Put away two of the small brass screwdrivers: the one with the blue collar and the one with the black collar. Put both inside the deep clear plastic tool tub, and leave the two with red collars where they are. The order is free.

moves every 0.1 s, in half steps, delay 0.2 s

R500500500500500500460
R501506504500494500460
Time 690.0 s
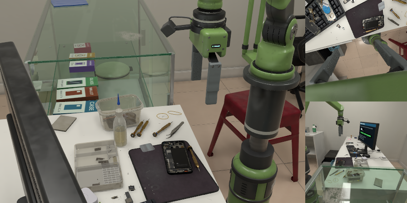C529 R528591425500600500484500599104

R501516508500482500460
R501530516500470500500
R502544522500464500460
R503552528500462500460
R502558530500460500462
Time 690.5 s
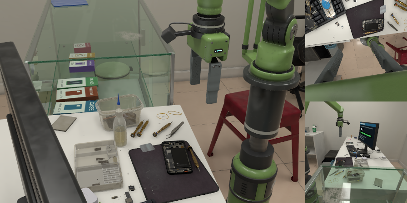C529 R528595427500600500470500595076

R502560532500460500500
R502562532500460500500
R504562532500460500500
R504562532500460500500
R504562534500460500500
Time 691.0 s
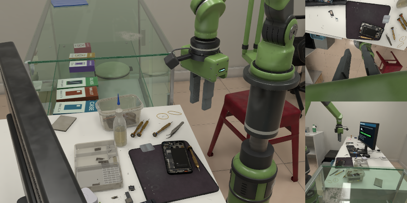C529 R529612436500600500436500576031

R502562532500460500500
R502562534500460500500
R502562532500460502500
R504560532500460502500
R504562532500460500500
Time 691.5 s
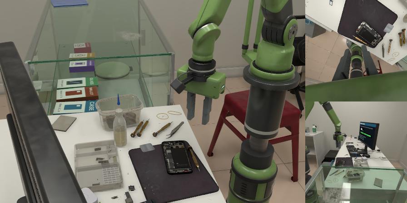C529 R530626443500600500415500552031

R502560532500460500500
R502558530500460500500
R503552528500460500500
R503544524500460500500
R502538520500460500500
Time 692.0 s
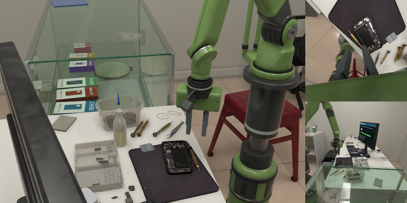C529 R530642451500600500402500519031

R501530516500460502500
R500522512500466500500
R501512506500474500500
R498506502500486500500
R500502502
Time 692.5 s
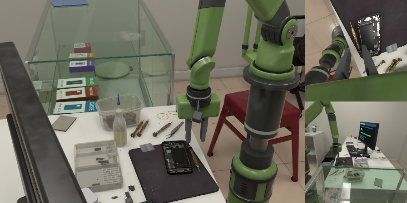C529 R531650455500600500401500486031

hold
R500500500500500500500
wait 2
R502502498500500500486
R504516487
R503532475
R505544471
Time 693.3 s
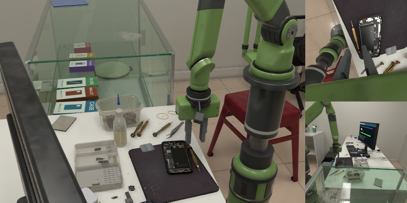C529 R531651455500600500402500481026

R503546475
R503542485
R500534492
R502520498
R504510499
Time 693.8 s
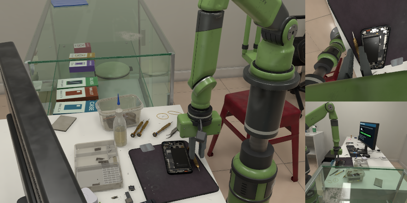C529 R532661450500600500402500481017

R506504501
R506504501
R504508501
R502512502
hold
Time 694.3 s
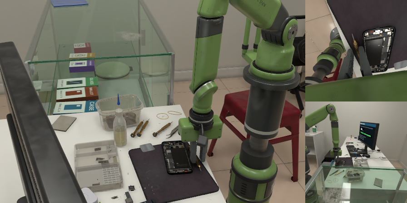C529 R533664450500600500402500481017

R500504500
hold
R500500500500500500484
hold
hold
hold
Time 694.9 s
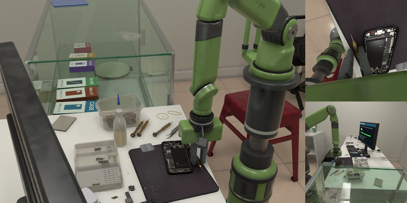C529 R533665450500600500402500481017

hold
hold
R500492500
R500480500
R500460500
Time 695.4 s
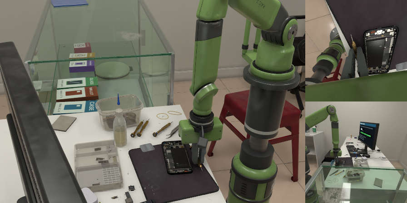C529 R533665450500600500402500481008

R500440500
R500434500
R500444500
R500466500
hold
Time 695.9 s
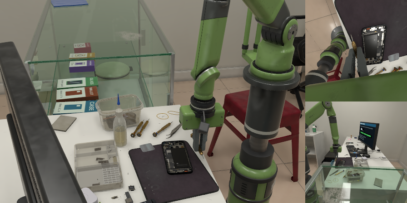C529 R533652450500600500402500481008

hold
R500500500
hold
R493498505500506500500
R483494517500516500500
R468490533500526500500
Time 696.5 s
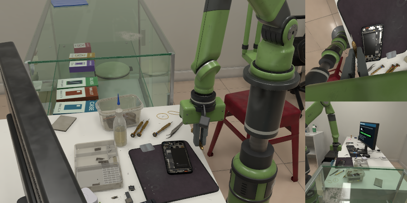C529 R533650450500600500402500482008

R456486547500534500500
R446484557500538500500
R441484562500540500500
R439484563502540502500
R438486561502540502500
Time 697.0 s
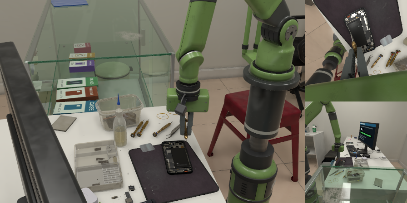C529 R523647460500600499400501508008

R436486561502540502500
R436488561500540500500
R434490561500540500500
R434492559500540500500
R432494558502540500500
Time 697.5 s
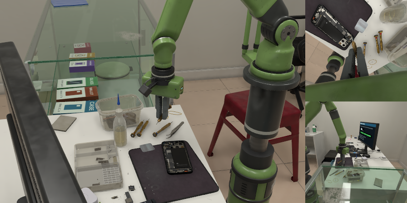C529 R504643477500600499411500546008

R432494558502540500500
R431496556500540502500
R431496556500540502500
R433498554500540500500
R438498548500540500500
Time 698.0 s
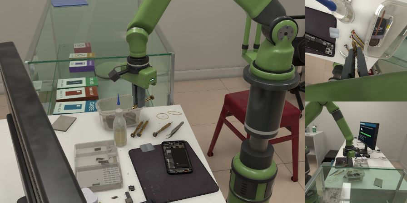C529 R489642490500600500430500572008

R447500541502540502500
R455502533502540502500
R466502525500534500500
R479500516500526500500
R487500509500516500500
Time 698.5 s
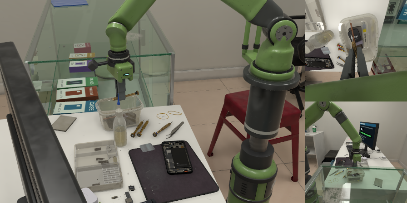C529 R474642501500600500462500593008

hold
hold
hold
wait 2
R504522501
R507544503500502500500
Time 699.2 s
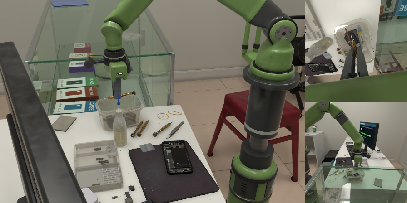C529 R472642502500600500469500595008

R506558501
R502554500
R500544500
R500532500500500502515
R500516500500500500507
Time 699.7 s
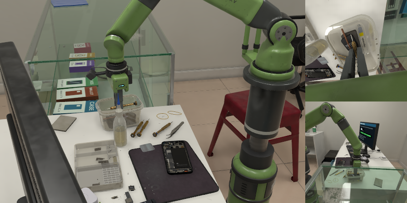C529 R473654503500600500469500595008

R500506500500500500500
hold
hold
hold
hold
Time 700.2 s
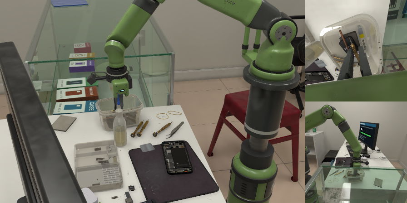C529 R473656503500600500469500595015

hold
hold
R500478500
R502452500500498500515
R510424498500490500500
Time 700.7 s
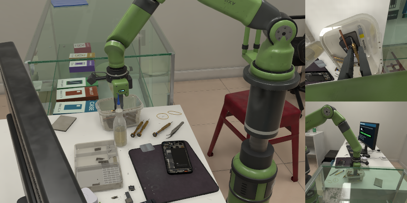C529 R473656503500600500470500595015

R526416497500482500500
R557438491500474500500
R587472487500468500500
R603504484500466498500
R603524484500466498500
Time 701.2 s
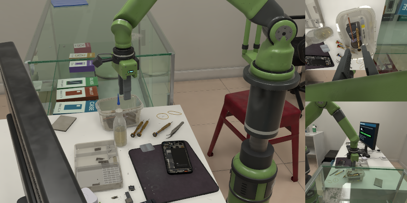C529 R481639501499600500456500590030

R599536485500466498500
R593540486500466500500
R579538489500466500500
R564532492500468500500
R544522494500474498500
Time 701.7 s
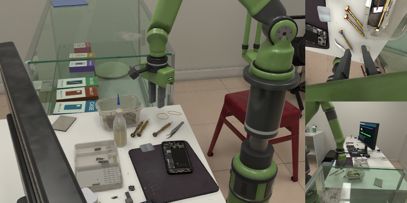C529 R506646498499600500431500573030

R528514495500482498500
R512508498
hold
R500500500500500500500
hold
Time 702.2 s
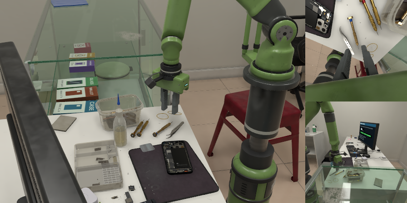C529 R515651497500600500420500560030

hold
R493514493500500500488
R485530485
R482542481
R483544483
R490542488
R492538491
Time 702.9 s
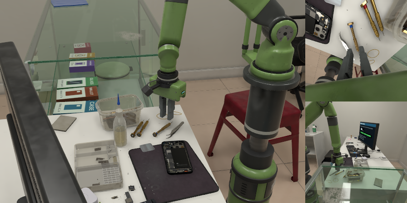C529 R512658494500600500420500560018

R497532496
R498526498
R500516500
hold
hold
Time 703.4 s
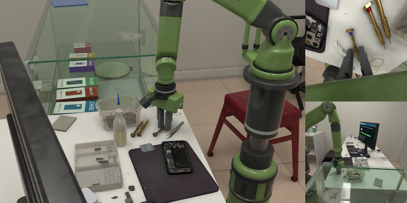C529 R511666493500600500420500560018

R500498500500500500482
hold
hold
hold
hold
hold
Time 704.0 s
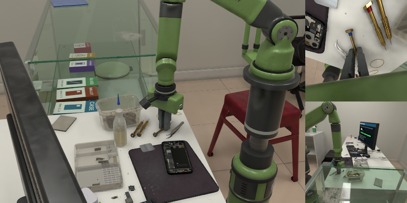C529 R511666493500600500420500560009

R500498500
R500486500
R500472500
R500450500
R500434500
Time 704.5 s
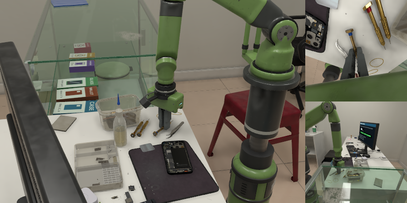C529 R511664493500600500420500560008

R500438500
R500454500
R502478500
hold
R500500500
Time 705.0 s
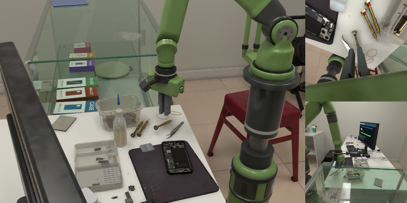C529 R511650493500600500420500560009

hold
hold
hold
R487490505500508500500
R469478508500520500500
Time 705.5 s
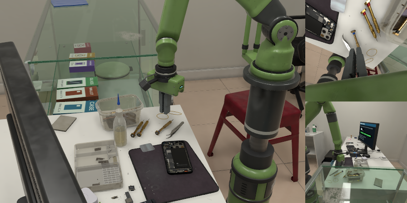C529 R511650493500600500420500560000

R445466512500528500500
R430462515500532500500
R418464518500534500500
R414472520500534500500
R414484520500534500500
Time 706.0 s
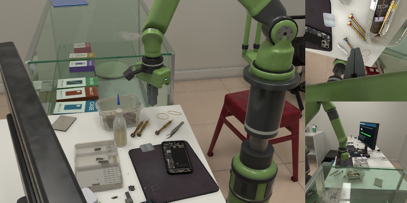C529 R499643495500600500434500575000

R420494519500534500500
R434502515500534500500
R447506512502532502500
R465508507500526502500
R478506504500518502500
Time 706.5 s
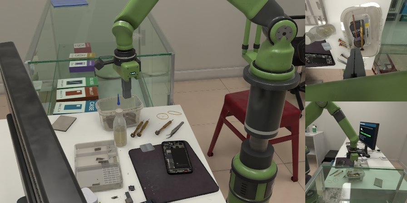C529 R479641500501600499459501591000

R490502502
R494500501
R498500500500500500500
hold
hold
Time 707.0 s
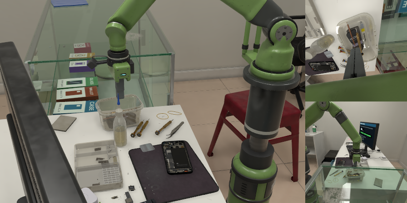C529 R475641500500600500470500595000

R520496500500490500530
R543494500500478500500
R569492499500470500500
R587498500500464500500
R598508500500462500500
R600518501500462500500
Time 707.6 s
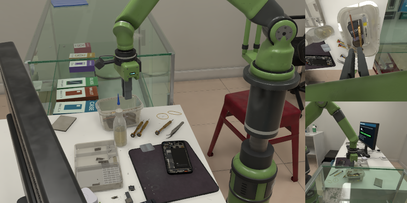C529 R483641500500600500458500591016

R594526500500462500500
R586532500500462498500
R571534499500462498500
R557530499500464498500
R536522499500472500500
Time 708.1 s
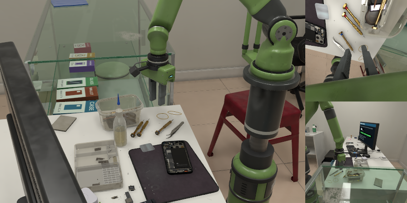C529 R509646501500600500428500569030

R522514500500482500500
R510506500500490500500
hold
R500500500
hold
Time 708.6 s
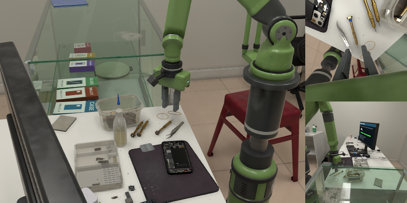C529 R516650501500600500416500554030

hold
R494516491500500500488
R486530482
R484542479
R484544479
R489544484500502500500
R492540491
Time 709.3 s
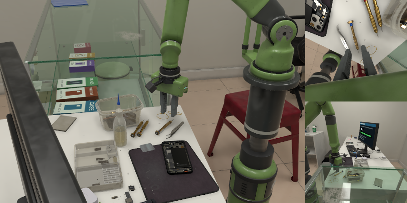C529 R514656498500600500416500554023

R495534497
R500526498
R500514500
R500506500
hold
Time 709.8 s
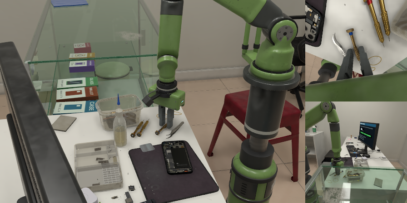C529 R512665496500600500416500555018

R500500500500500500482
hold
hold
hold
hold
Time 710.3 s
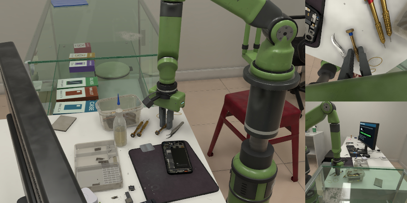C529 R512666496500600500416500555010

hold
R500498500
R500486500
R500470500
R500448500
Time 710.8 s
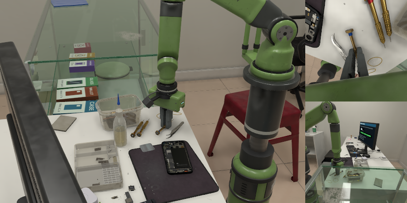C529 R512666496500600500416500555008

R500434500
R500438500
R500456500
R500476500
hold
